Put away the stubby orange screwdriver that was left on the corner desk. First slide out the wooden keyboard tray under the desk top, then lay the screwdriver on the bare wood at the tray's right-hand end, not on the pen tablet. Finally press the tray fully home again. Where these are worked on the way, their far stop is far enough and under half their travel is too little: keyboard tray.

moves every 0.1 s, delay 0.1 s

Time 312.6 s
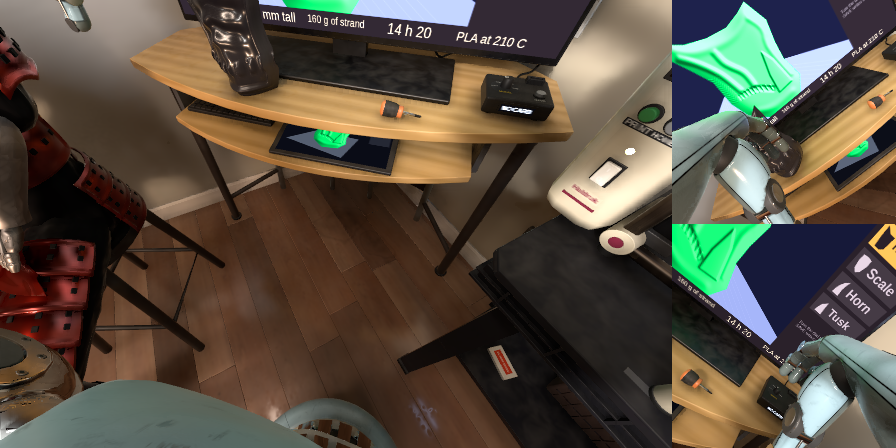C554 R550515346500600500531500595108t516523626i525655627m507655627r489656622l472656603e595504273 L443522345500600500469500405108t516477626i525345627m506345627r489344622l472344603e384531288 E518553

hold
L500501500
L499503501501500500500
L499507502502500499500
L499511503504500499500
L498516504505500499500
L497520505506500498500t500499500i500501500m500501500r500501500l500501500
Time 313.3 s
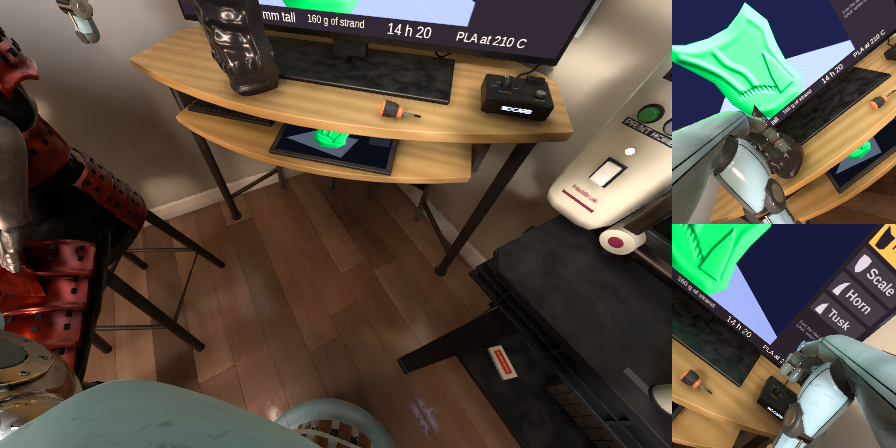C554 R550515346500600500531500595108t516523626i525655627m507655627r489656622l472656603e595504273 L442525346501600503469503405108t516477626i525345627m506345627r489344622l472344603e385537289 E518553

L497524506507500498500
L496527506507500498500t500496501i500503501m500502500r500503500l500501501
L495531506508500497500t500498500i500502500m500501500
L494535506510500497500t500495501i500504501m500502500r500504500l500502502
L494538506511500497500t500499500i500501500
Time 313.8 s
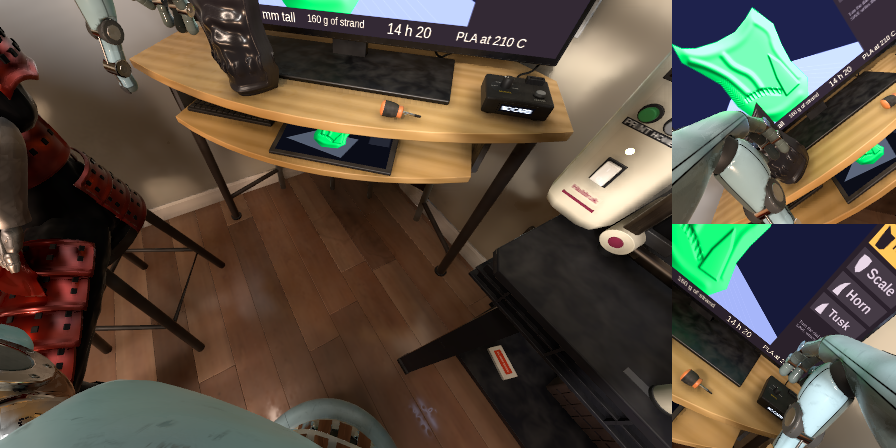C554 R550515346500600500530500595108t516523626i525655627m507655627r489656622l472656603e595504273 L440539350506598517470518406108t516474627i525347628m506346627r489347622l472345604e387561286 E518553

L494541506511500497500t500493501i500506502m500505501r500505500l500502501
L494544506511500497500t500498499i500504499m500505500l500503501
L495546507512500496500t500498501m500505500r500503500l500503500
L495547507512500496500t500499501i500502498m500504499r500503500l500504500
R501500499 L495548506512500496500t500496500i500499500m501500500r500504500l500504500
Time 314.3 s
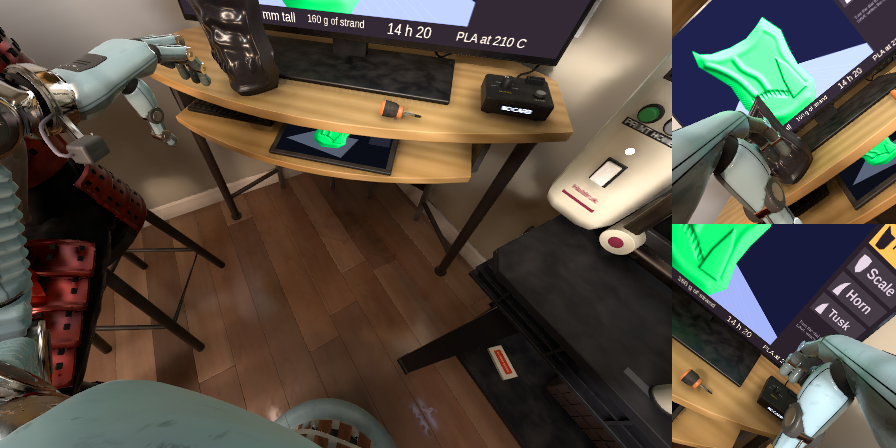C554 R550515346500600500530500595108t516523626i525655627m507655627r489656622l472656603e595504273 L437562355512592538472540413100t516469627i525353628m506352627r489353622l472350606e399593264 E518553

L496547507513500496500t500494501i500504501m500502500r500505500l500504500e539531453
L496546508513500496500t500497499i500506500m500505500r500504500l500503500
L497544508513500496500i500505500r500504500l500504500
L497542508514500495500t500497498i500504500m500505500r500504500l500504500e509502474
L497538509513500496500i500505500m500505500r500505500l500504499e502499485
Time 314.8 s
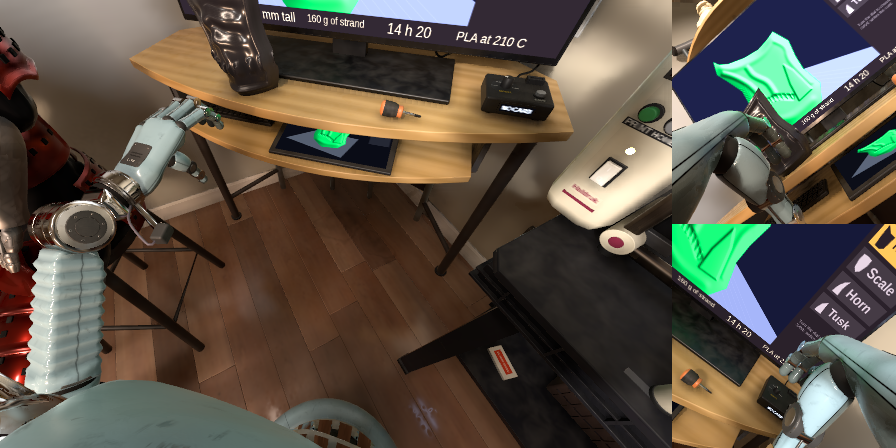C554 R550515346500600500531500595108t516523626i525655627m507655627r489656622l472656603e595504273 L435586360519578559475562426091t516466628i525359627m507358627r489359622l472357607e416607240 E518553

L495535510510499497500m500505500r500503500e516507498
L495532510510499497500t500496500i500505500m500505500r500504500l500503500
L498530511511500496500t500495500m500504500
L500527512511500497500t500495500i500505500m500505500r500504500l500504500
L502524512511500497500t500495500i500503500
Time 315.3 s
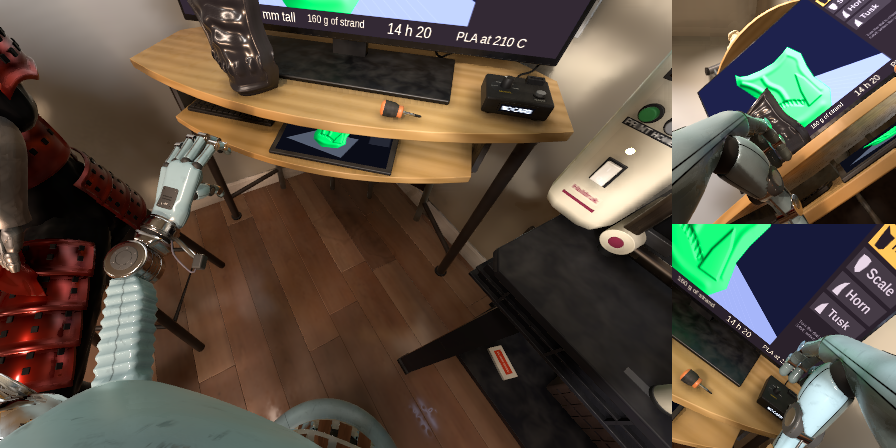C554 R550515346500600500531500595108t516523626i525655627m507655627r489656622l472656603e595504273 L434605367525562575481579441078t516460627i525366627m507365627r489365622l472363606e431613241 E518553

L502520512510500497500t500495500i500503500m500503500r500503500l500503500
L502516512509499498500t500498500i500502500
L502512512507499498500t500495500i500505500m500503500
L503509512506500498500t499499500i500501500m500501500
L503506512504500499500
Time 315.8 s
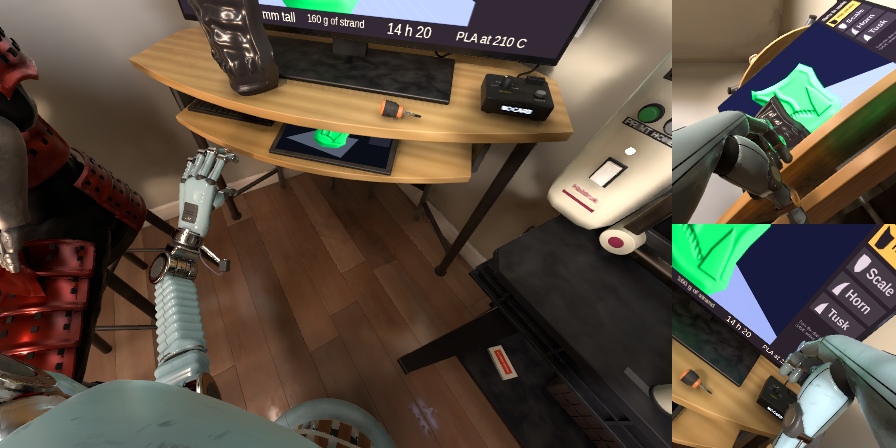C554 R550515346500600500531500595108t516523626i525655627m507655627r489656622l472656603e595504273 L435615374527544585487590458065t517452628i525371627m506370627r489369622l472366606e445615256 E518553

L502504510
L502503508i500499500
L502502505
L501501503
hold
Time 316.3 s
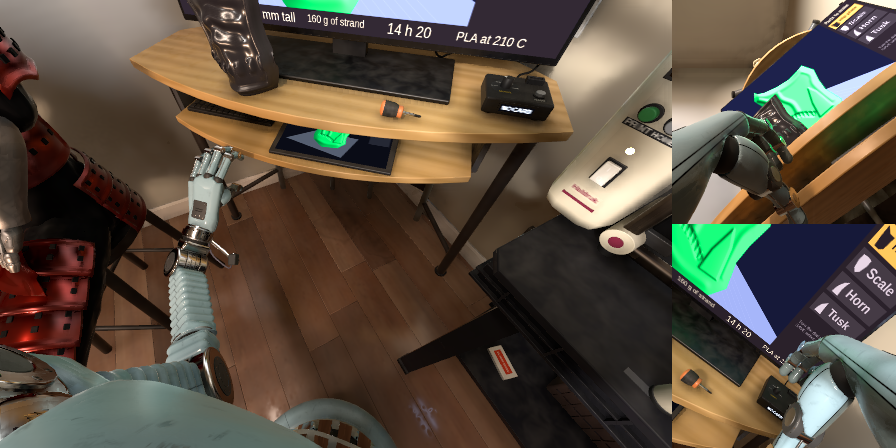C554 R550515346500600500531500595108t516523626i525655627m507655627r489656622l472656603e595504273 L436617379528541587488591461065t516452628i525371627m506371627r489369622l472367606e446614263 E518553

hold
L500500499
hold
hold
L501501502501500500500
L502501504502499500500
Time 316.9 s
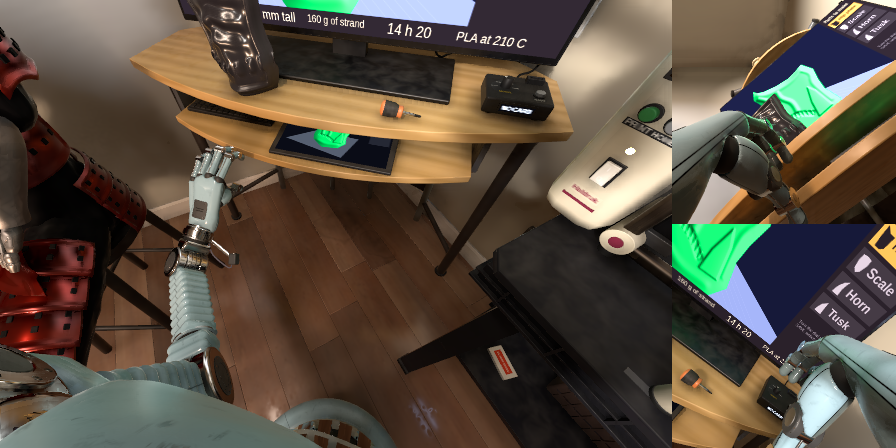C554 R550515346500600500531500595108t516523626i525655627m507655627r489656622l472656603e595504273 L436617379528541587487591461065t516452628i525371627m506371627r489369622l472367606e446614263 E518553

L503501507502498499500
L504502510503497499500
L506502514504495499500
L507502517505495499500
L508502520505495499500
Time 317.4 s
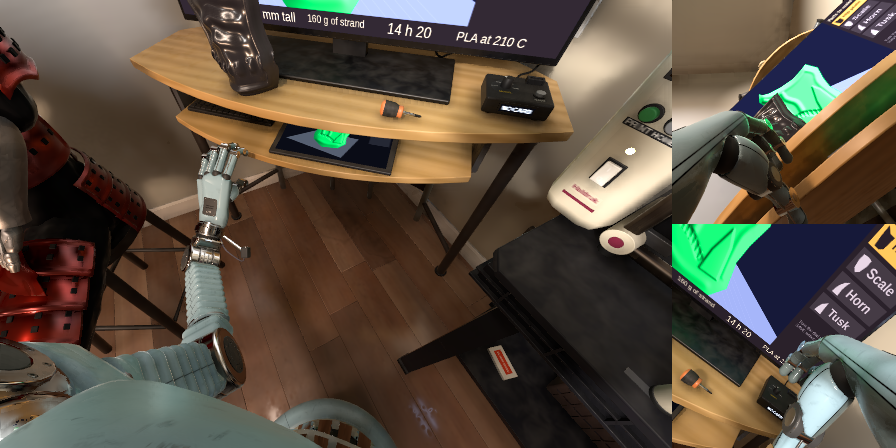C554 R550515346500600500531500595108t516523626i525655627m507655627r489656622l472656603e595504273 L439618385523535591491594466065t516452628i525371627m506371627r489369622l472367606e449613269 E518553

L507502522505495499500
L507501523504496499500
L507500523502497499500
L506500521
L506500518
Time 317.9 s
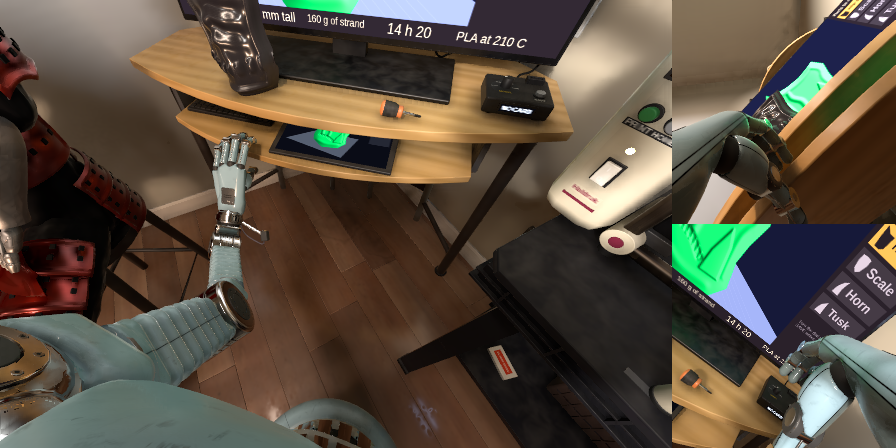C554 R550515346500600500531500595108t516523626i525655627m507655627r489656622l472656603e595504273 L442619397517527595495596473065t516452628i525371627m506371627r489369622l472367606e451606285 E518553

L504500514
L503500510
hold
hold
R500499499
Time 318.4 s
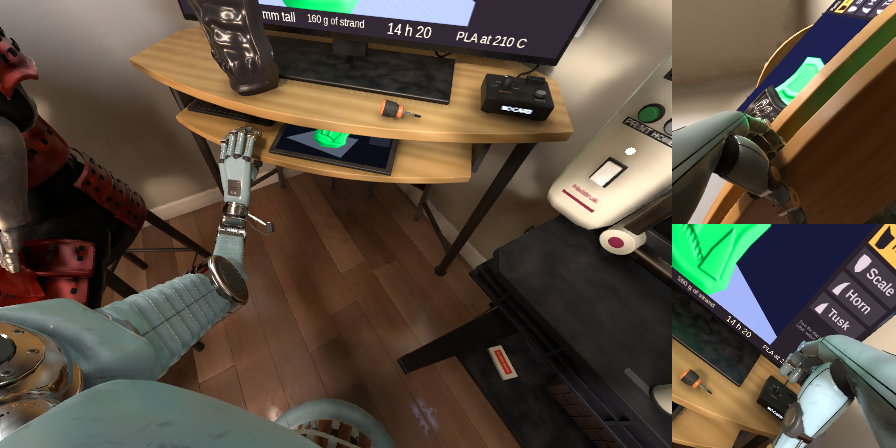C554 R550515346500600500531500595108t516523626i525655627m507655627r489656622l472656603e595504273 L444619403517528595495596473065t516452628i525371627m506371627r489369622l472367606e448601294 E518553

hold
Lt500495500i500505500m500505500r500505500l500505500
hold
Lt500495500i500505500m500505500r500505500l500505500
Lt500495500i500505500m500505500r500505500l500505500
Lt500495500i500505500m500505500r500505500l500505500
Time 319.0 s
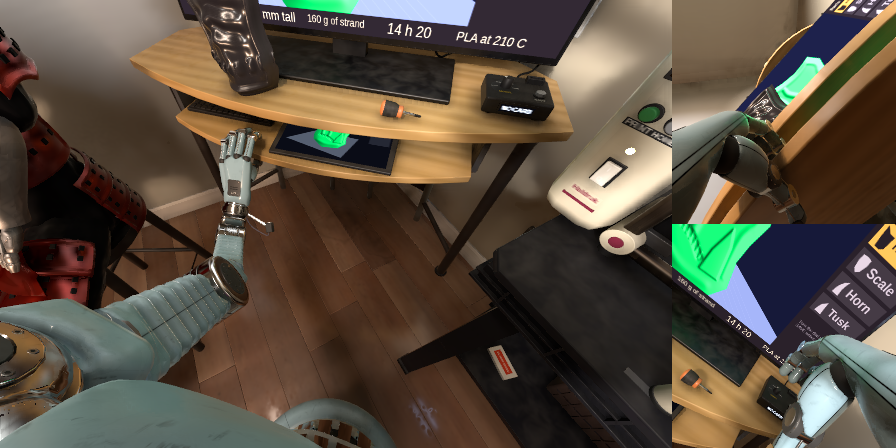C554 R550515346500600500531500595108t516523626i525655627m507655627r489656622l472656603e595504273 L444619403517528595495596473055t516447628i525375627m506375627r489374622l472372606e448601294 E518553

Lt500496500i500505500m500505501r500505500l500505500
Lt500496499i500505500m500505500r500505500l500505500
Lt500496499i500505500m500505500r500505500l500505500
Lt500496500i500505500m500505500r500505500l500505500
Lt500495499i500505500m500505500r500505500l500505500
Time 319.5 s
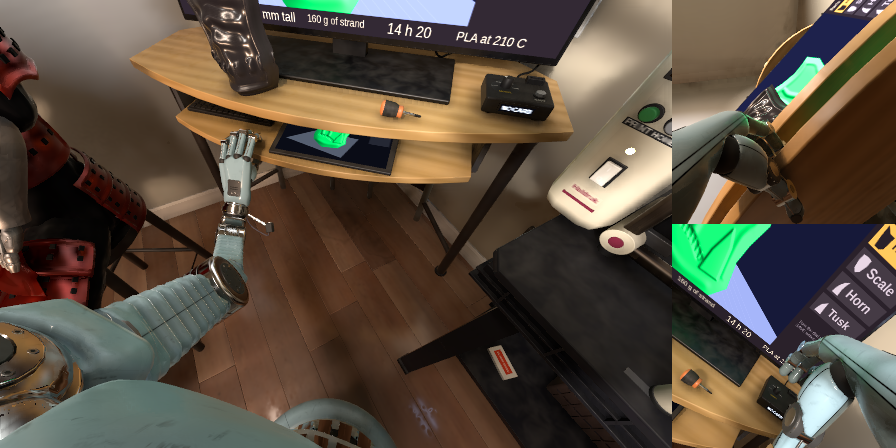C554 R550515346500600500531500595108t516523626i525655627m507655627r489656622l472656603e595504273 L444619403517528595495596473040t516440627i525383627m506383627r489382622l472380606e448601294 E518553

L500499500t500495499i500505500m500505500r500505500l500505500
Lt500501500i501500500m500501500r500506500l500505500
Lt500497500i500503499m500502499l500504500
Lt501490499i499507499m500504499r500501500
L500500500500500500500t501484498i499510498m500505499r500502500
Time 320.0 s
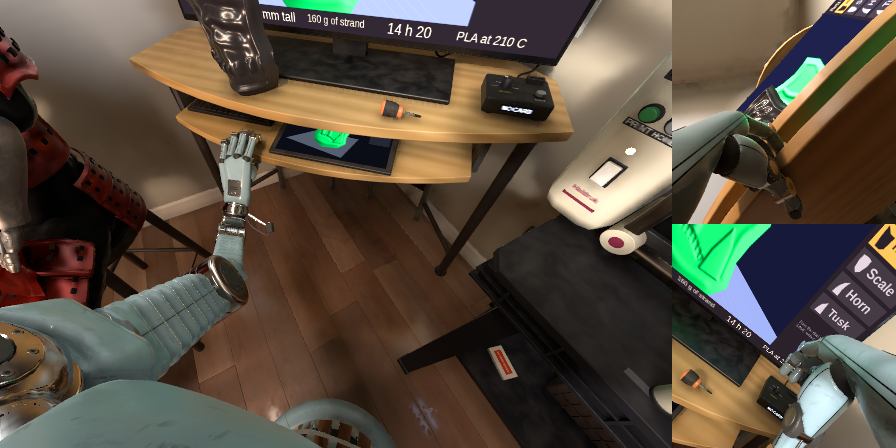C554 R550515346500600500531500595108t516523626i525655627m507655627r489656622l472656603e595504273 L444619403517528595495596473034t516438627i525387627m506387627r489389622l472388606e448601294 E518553

hold
Lt501484497i499513498m500510499l500505500
Lt501486497
Lr500503499
hold
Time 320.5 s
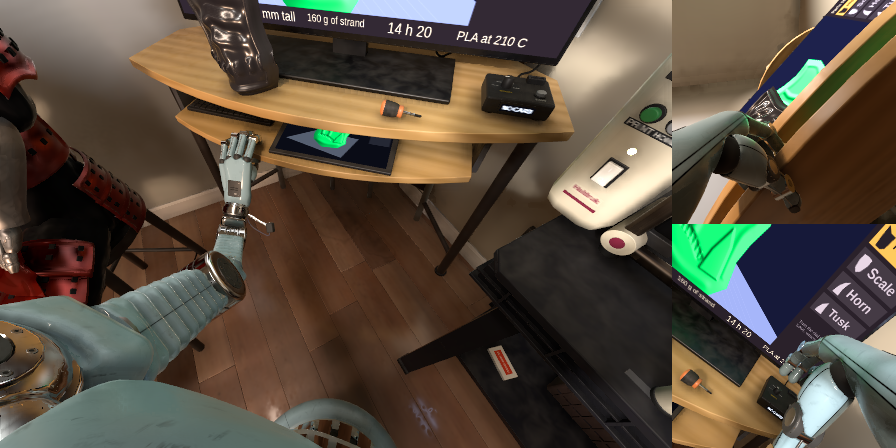C554 R550515346500600500531500595108t516523626i525655627m507655627r489656622l472656603e595504273 L444619402517526595495597475027t516432627i525389627m507388627r489389622l472393606e447600295 E518553

L499499498
L499499497
L499499495
L498499492
L498499490
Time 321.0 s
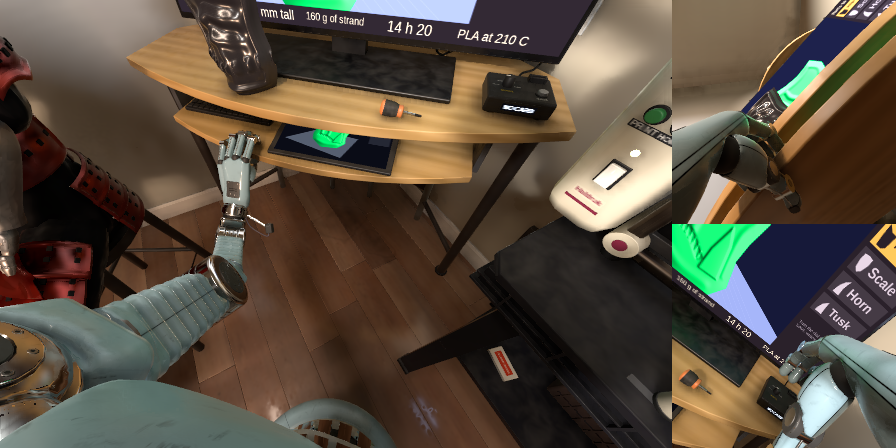C555 R549515345500600499531501595108t516523626i525655627m507655627r489656622l472656603e595504270 L443619400517525595495597475026t516432627i525390627m507389627r489390622l472393606e447602291 E518553

L497499489
L497499487
L497498486
L497498487
L497498487
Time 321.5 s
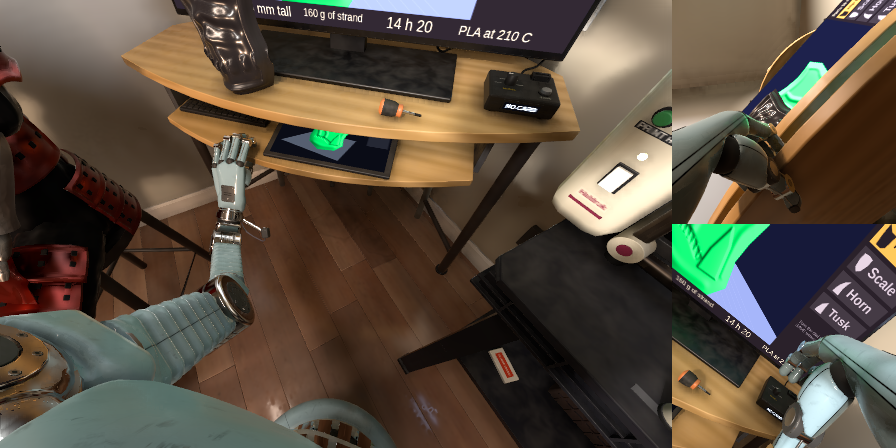C556 R548515341500600500531500595108t516523626i525655627m507655627r489656622l472656603e594502265 L441619393517525595495597475026t516432627i525389627m507388627r489390622l472393606e449606280 E518553

L497498488
L497499489
L497499489
L497499489
L498499491
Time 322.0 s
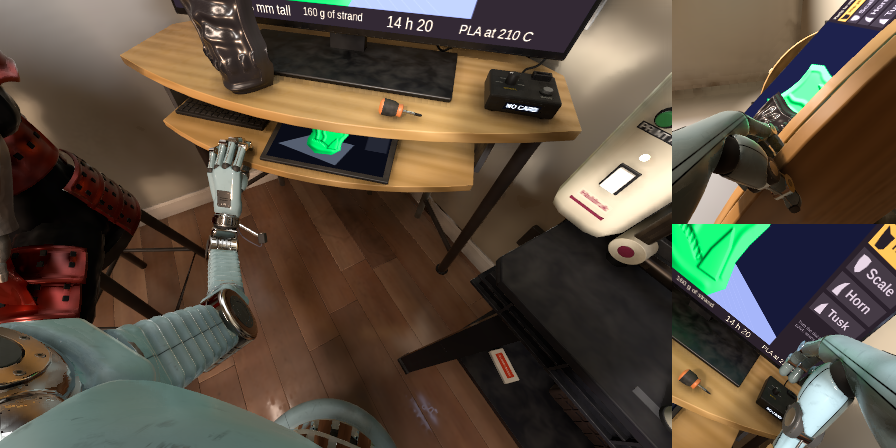C556 R548514339500600500531500595108t516523626i525655627m507655627r489656622l472656603e594502264 L440618389517525595495597476026t516432627i525389627m507389628r489390622l472393606e450608275 E518553

L498499492
L498499492e495499501
L498499492
L498499492
L498499493
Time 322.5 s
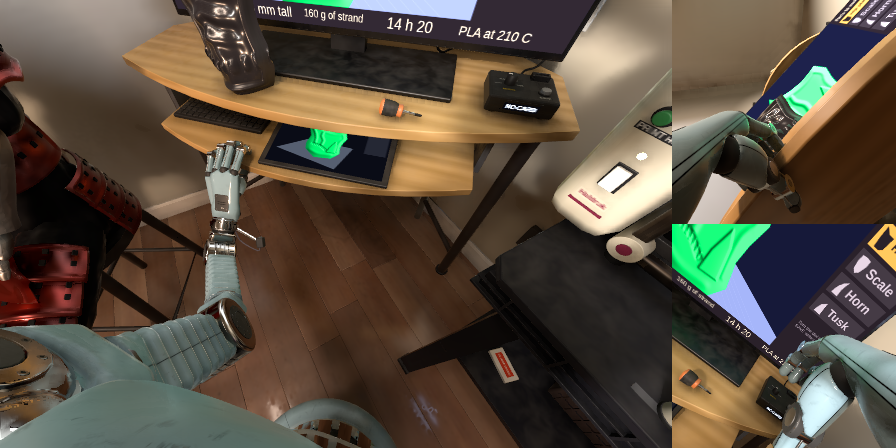C555 R548514340500600500531500595108t516523626i525655627m507655627r489656622l472656603e594502266 L439619387517525595495597476026t516432627i525390627m507389628r489390622l472393606e450609273 E518553

L498499493
L498499493
L499499493
L499499494
L499499494
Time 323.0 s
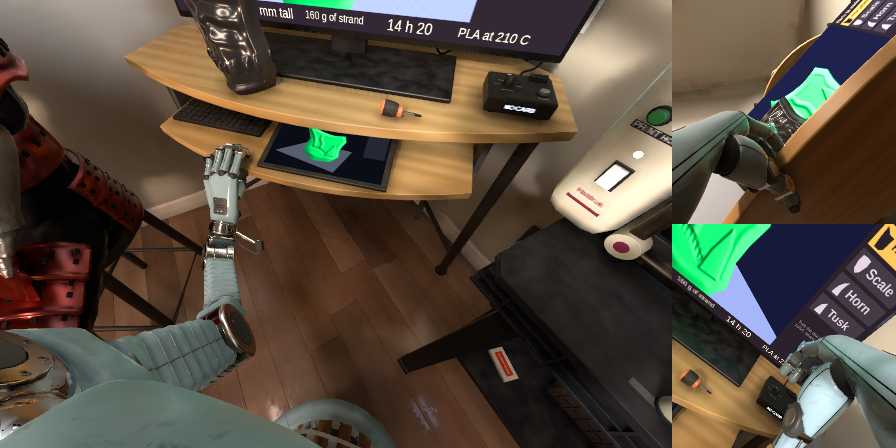C555 R549514342500600500531500595108t516523626i525655627m507655627r489656622l472656603e595503268 L439619386517525595495597476026t516432627i525390627m507389628r489390622l472393606e451610273 E518553

L498499493
L498499493
L499499493
L499499493
L498499493
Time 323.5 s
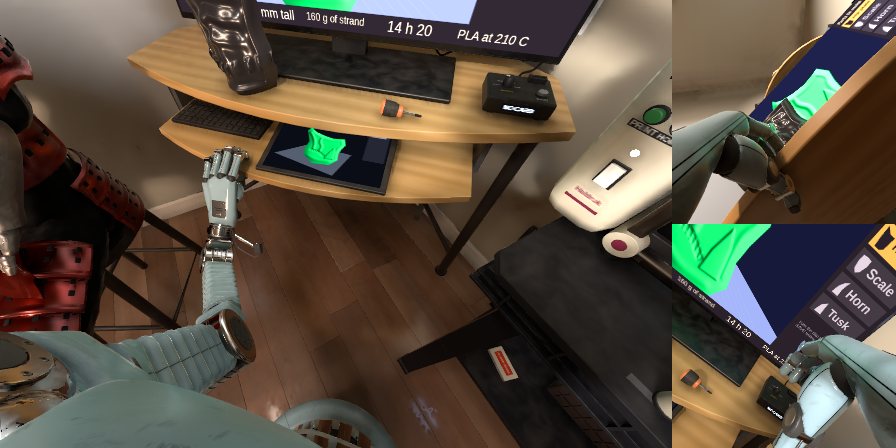C555 R549514344500600500531500595108t516523626i525655627m507655627r489656622l472656603e595503270 L439619385517525595496597476026t516432627i525390627m507389628r489390622l472393606e452611273 E518553

L498500493
L498500493
L498500493
L498500494
L498500494
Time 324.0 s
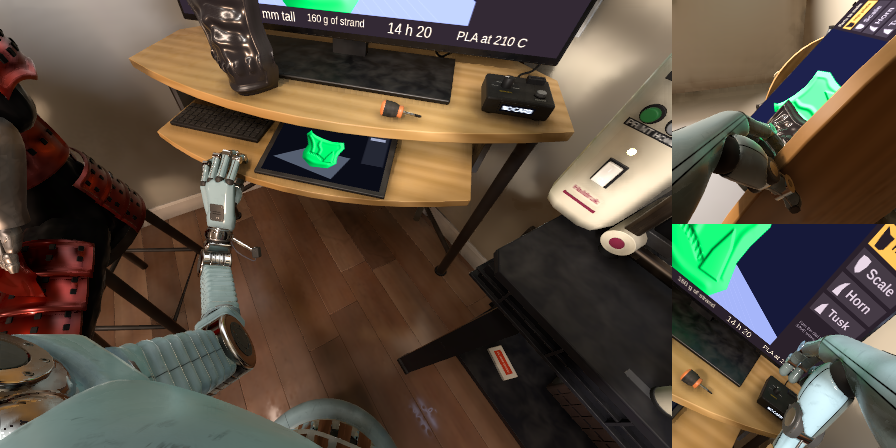C554 R550515345500600500531500595108t516523626i525655627m507655627r489656622l472656603e595504273 L438619383517525595496597476026t516432627i525390627m507389628r489390622l472393606e452612273 E518553

L498500494
L498500493
L498500492
L498500492
L498499493
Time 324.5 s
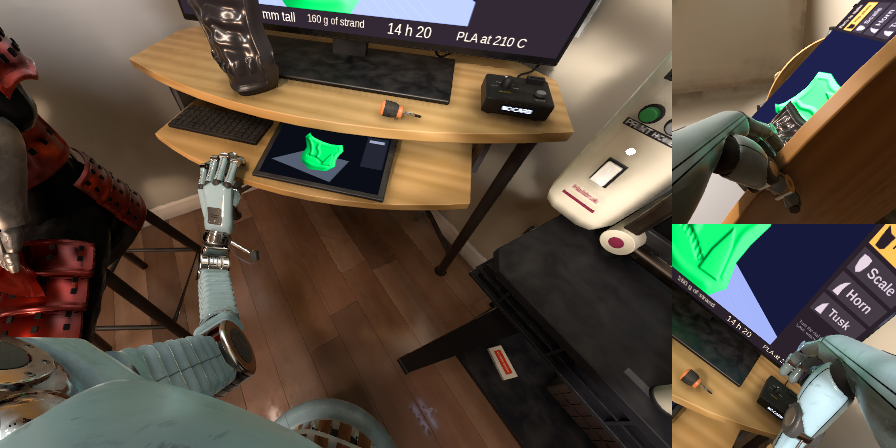C554 R550515346500600500531500595108t516523626i525655627m507655627r489656622l472656603e595504273 L437619381517525595495597476026t516432627i525390627m507389628r489390622l472393606e453612271 E518553

L499499493
L498500493
L498500492
L498499492
L498500492
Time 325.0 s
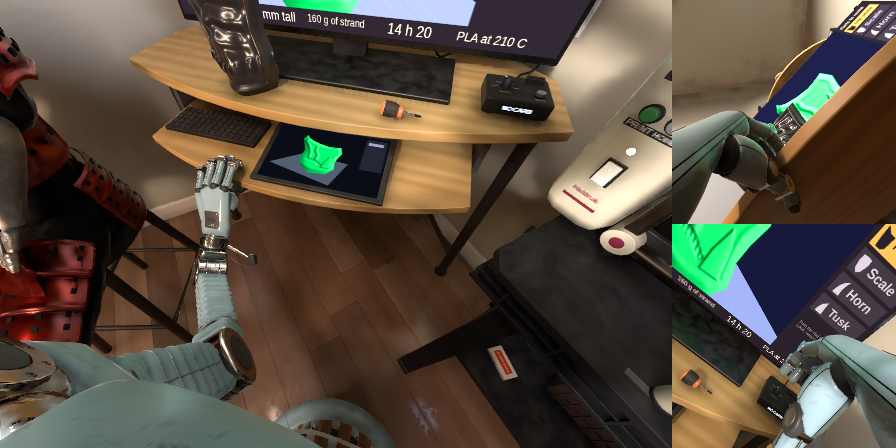C554 R550515346500600500531500595108t516523626i525655627m507655627r489656622l472656603e595504273 L436619378517525595495597476026t516432627i525390627m507389628r489390622l472393606e453613268 E518553

L498500493
L498500492
L498500492
L498500492
L498500493
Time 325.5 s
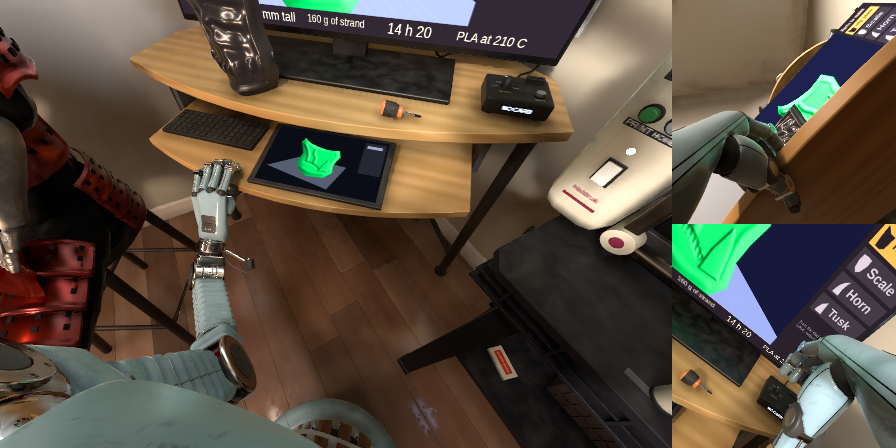C554 R550515346500600500531500595108t516523626i525655627m507655627r489656622l472656603e595504273 L435619375517525595495597476026t516432627i525390627m507389628r489390622l472393606e453614266 E518553

L498500493
L498500493
L498500492
L498500492
L498500492e498503486
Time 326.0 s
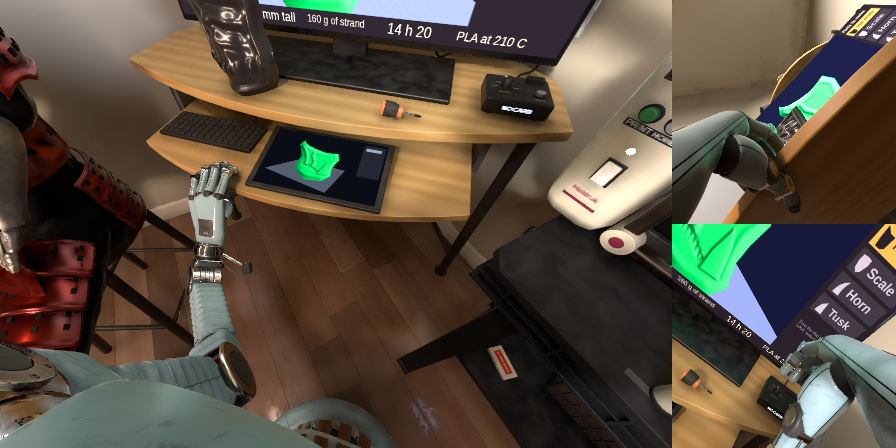C554 R550515346500600500531500595108t516523626i525655627m507655627r489656622l472656603e595504273 L435619373517525595496597476026t516432627i525390627m507389628r489390622l472393606e454614263 E518553

L498499492
L498499492
L498499492
L498499492e497502486
L498499492
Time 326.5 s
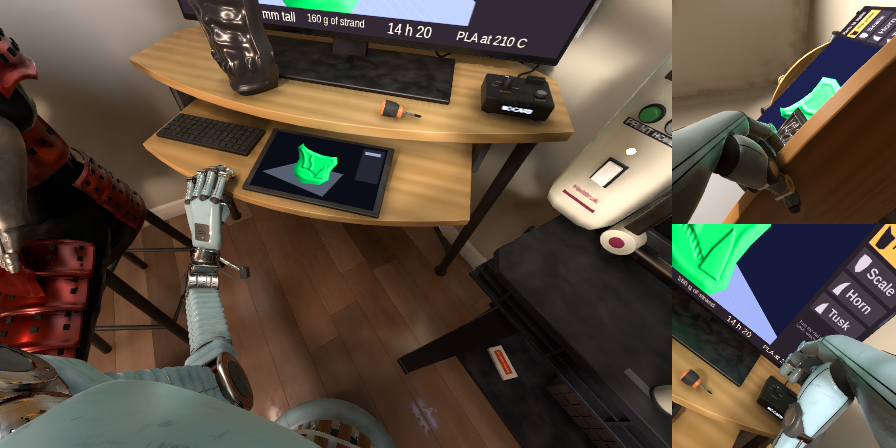C554 R550515346500600500531500595108t516523626i525655627m507655627r489656622l472656603e595504273 L434619370517525595495597476026t516432627i525390627m507389628r489390622l472393606e453615260 E518553

L498499492
L498499492m499509497r500502500
L498499492e497502485
L498499491
L498499491
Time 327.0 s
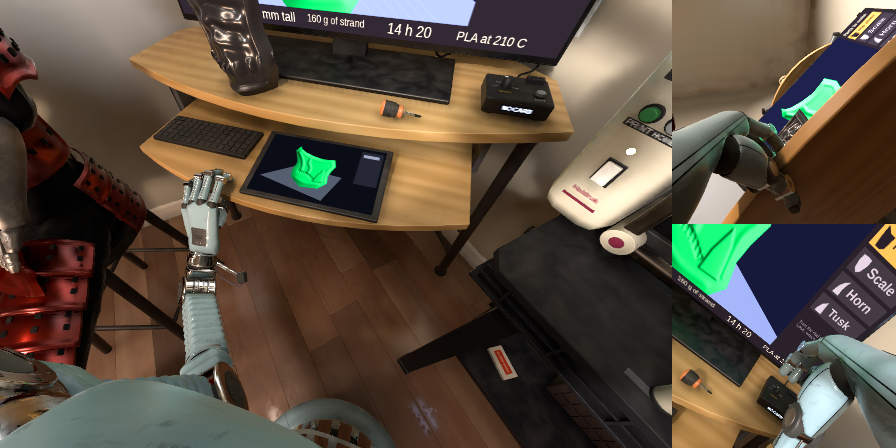C554 R550515346500600500531500595108t516523626i525655627m507655627r489656622l472656603e595504273 L433619367517525595496597476026t516432627i525390627m506389627r489390622l472393606e451615257 E518553

L498499492
L498499492e497501486
L498499492
L498499492
L498499493e497500486
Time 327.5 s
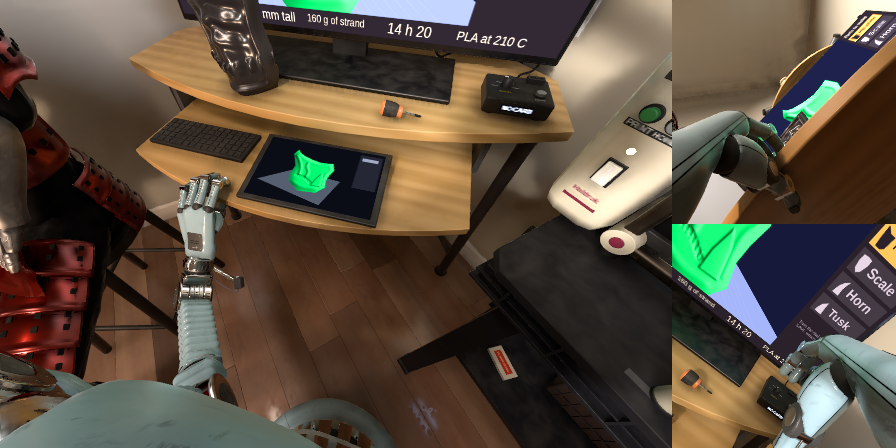C554 R550515346500600500531500595108t516523626i525655627m507655627r489656622l472656603e595504273 L432619363517525595495597476026t516432627i525390627m506389627r489390622l472393606e450616253 E518553

L498499492
L498499492
L498499492
L498499492e497500486
L498499492
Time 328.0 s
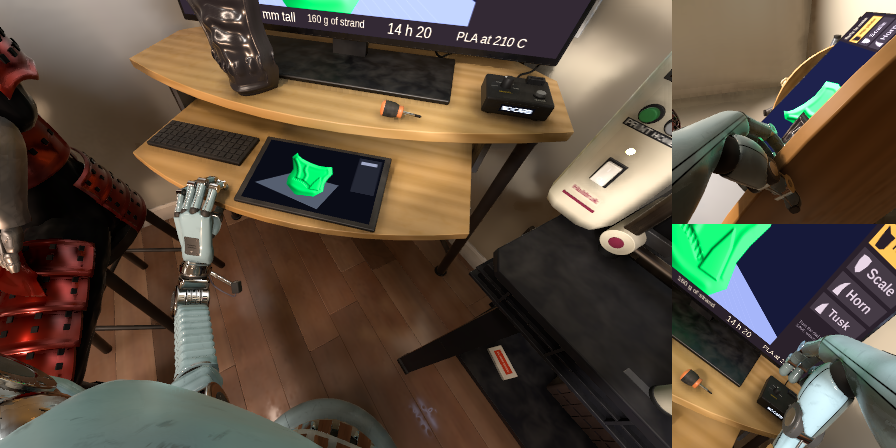C554 R550515346500600500531500595108t516523626i525655627m507655627r489656622l472656603e595504273 L431619361517525595495597476026t516432627i525390627m506389627r489390622l472393606e449616250 E518553

L498499492
L498499492e497500486
L498499492
L497499492
L497499492e497500486
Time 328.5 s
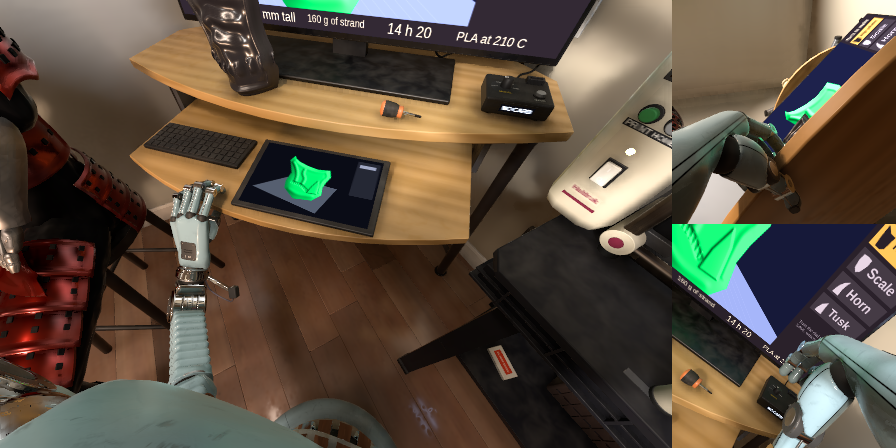C554 R550515346500600500531500595108t516523626i525655627m507655627r489656622l472656603e595504273 L430619358517525595495597476026t516432627i525390627m506389627r489390622l472393606e448616247 E518553

L498499492
L497499492
L497499492
L497499492
L497499492
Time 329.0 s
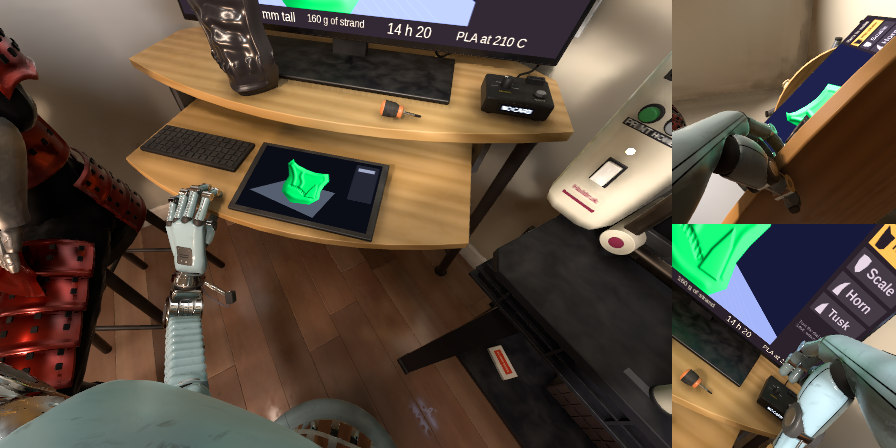C554 R550515346500600500531500595108t516523626i525655627m507655627r489656622l472656603e595504273 L429619355517525595495597476026t516432627i525390627m506389627r489390622l472393606e447616244 E518553

L497499492e497499486
L497499491
L497499492
L498499492e496498487
L497499492
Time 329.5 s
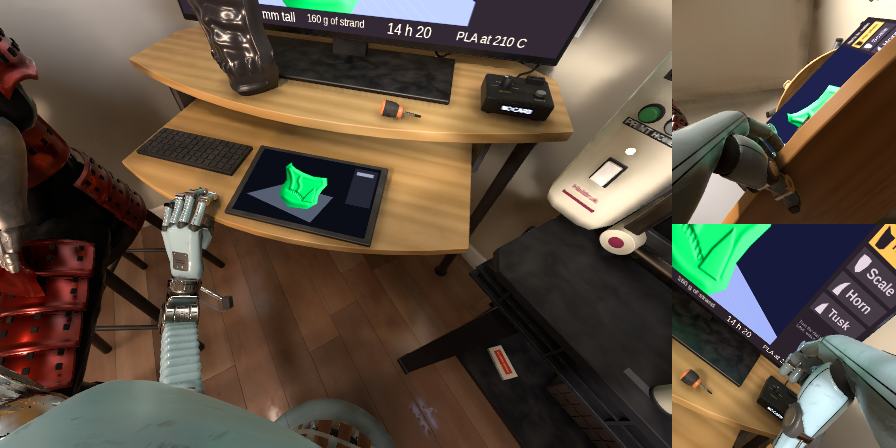C554 R550515346500600500531500595108t516523626i525655627m507655627r489656622l472656603e595504273 L428619352517525595495597476026t516432627i525390627m506389627r489390622l472393606e446616242 E518553

L497499491
L497499491e496499486
L497499492
L498499492
L498499492
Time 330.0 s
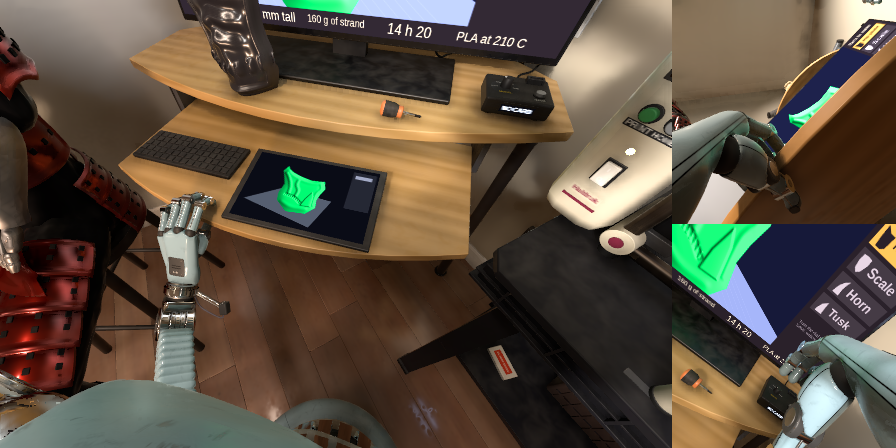C554 R550515346500600500531500595108t516523626i525655627m507655627r489656622l472656603e595504273 L427619349517525595495597476026t516432627i525390627m506389627r489390622l472393606e444615238 E518553

L498499492
L498499492
L498499492
L498499492e496498486
L498499492
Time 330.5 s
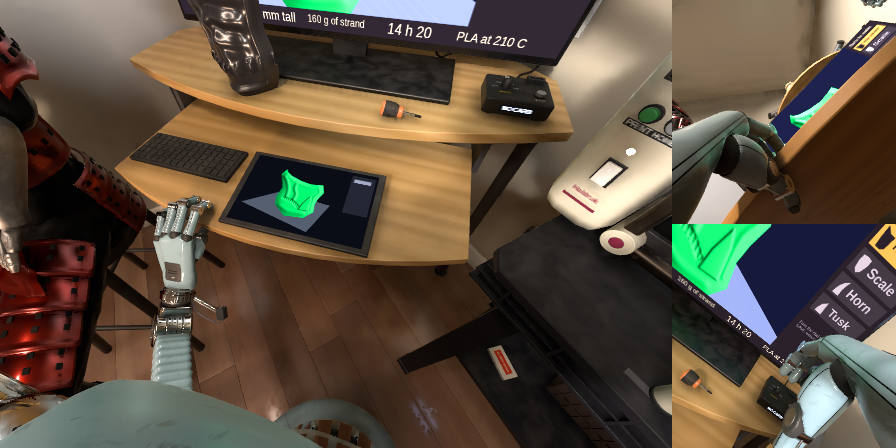C554 R550515346500600500531500595108t516523626i525655627m507655627r489656622l472656603e595504273 L426619346517525595495597476026t516432627i525390627m506389627r489390622l472393606e444615236 E518553

L498499491
R500499498 L498499489
L500499499500500500500t501486497m500508499
L500499499499500500500
hold
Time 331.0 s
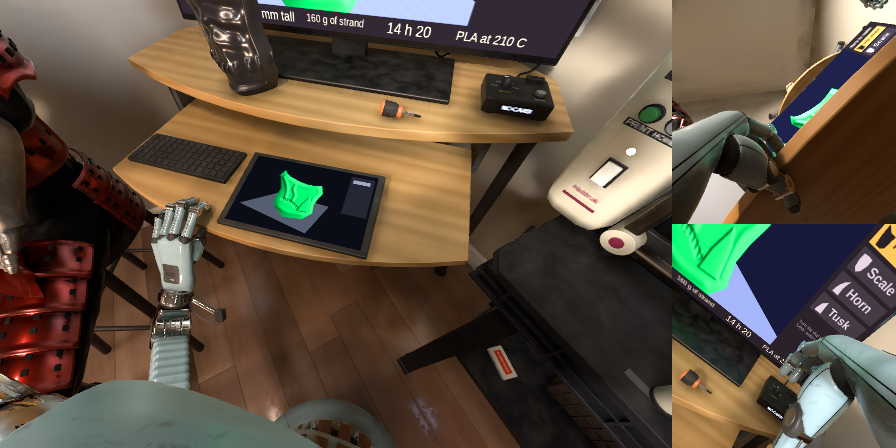C554 R550515346500600500530500595108t516523626i525655627m507655627r489656622l472656603e595504273 L426619345517523596496597477025t516431627i525390627m506389627r489390622l472393606e444615236 E518553

R501500499
L500499497
R501499499
hold
E488494
E463482
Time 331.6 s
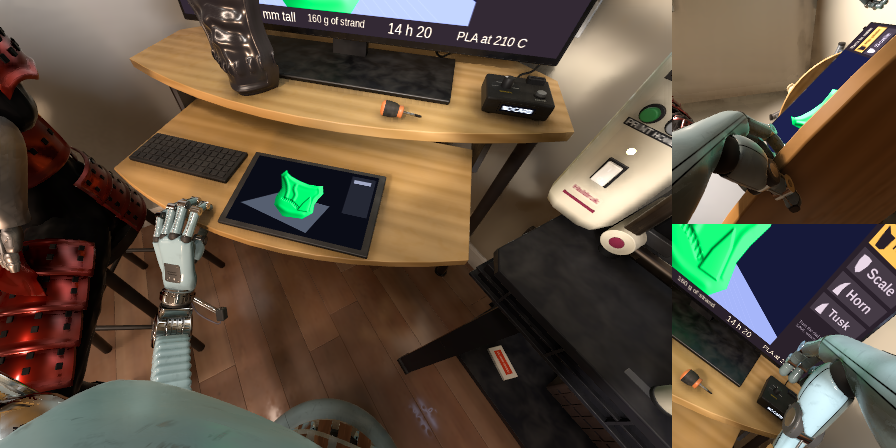C554 R550515346500600500531500595108t516523626i525655627m507655627r489656622l472656603e595504273 L426619346517524596496597477025t516431627i525390627m506389627r489390622l472393606e444615236 E518553

E435468
L500499497497500500500 E419460
E425462
E450475
hold
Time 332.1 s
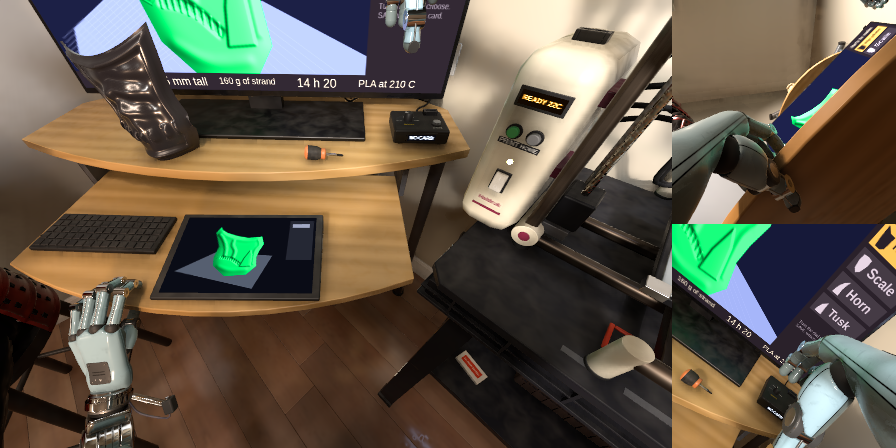C546 R514517355500600500500500600108t516523626i525655627m507655627r489656622l472656603e579507299 L396621317487524596503597476025t516431627i525390627m506389627r489390622l472393606e446617218 E500545

hold
hold
L501499498
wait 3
Rr500498501
Rr499479504l501490507
Rr500433491l504453517
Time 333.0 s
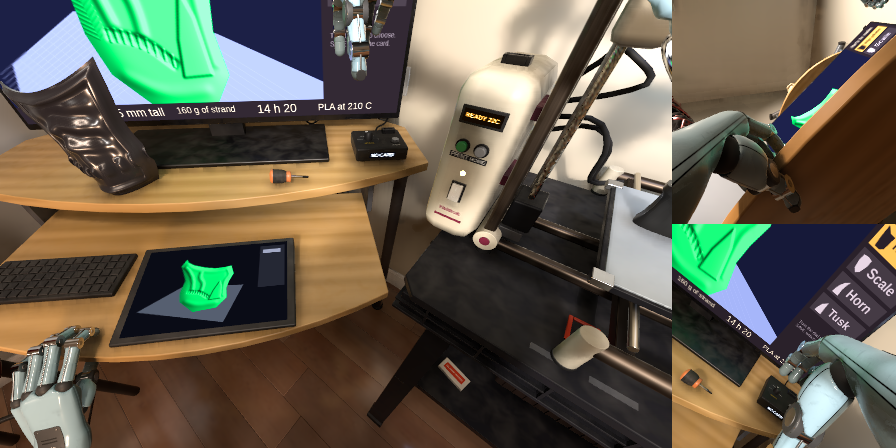C543 R503518355500600500491500600108t516523626i525655627m507655627r489656622l472656603e573507305 L389622307479524595505597477025t516431627i525390627m506389627r489390622l472393606e447618213 E495542

Ri501500500r501420466l508418496
Rr501439449l507423460
Rr502474461l504457445
Rr501493485l501489468
Rt500499500r501499497l501499490
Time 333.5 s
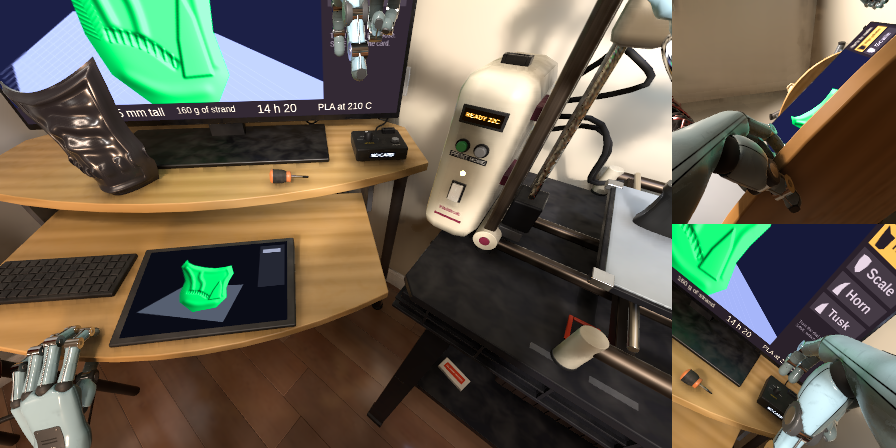C543 R503518355500600500492500600108t516522626i526655627m507655627r489565577l479562577e573507305 L389622307479524595505597477025t516431627i525390627m506389627r489390622l472393606e447618213 E495542

Rt500499499r500499497l501500497
R500500500t500500499l501500497 L501499498496500499500
R499501501t500501500l501500497
R497502504r500500499l501500498
R493504508500499500500l501500498
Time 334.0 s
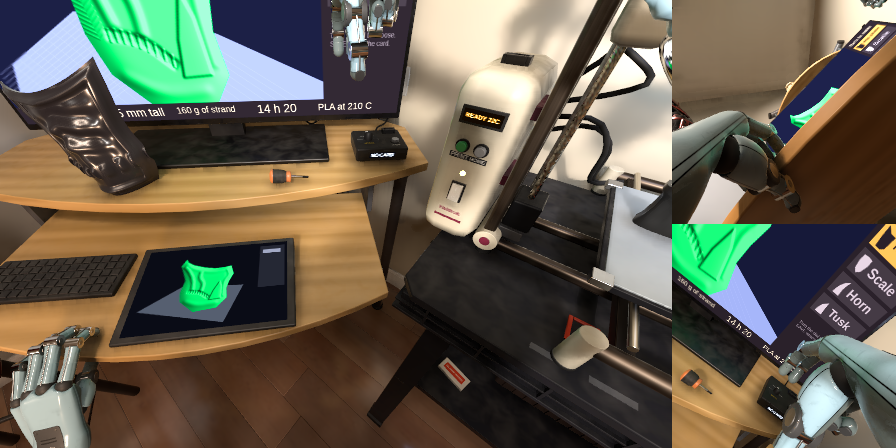C543 R502518356500600500491500600108t516524626i526655627m507655627r490563572l479560565e572507306 L389622307479525594505597476025t516431627i525390627m506389627r489390622l472394606e448618212 E495542

R489507511t500502500i500499500m500499500
R486509513500499500500t500504501i500497501m500498501r500500497l501500497
R484511515t500502500i500499500m500499500r499500500l501500499
R481514517501498500500t500506502i500495502m500495501r500500498l501500498
R478516519501498501500t500503499i500496499m500496499r500500502l501500501
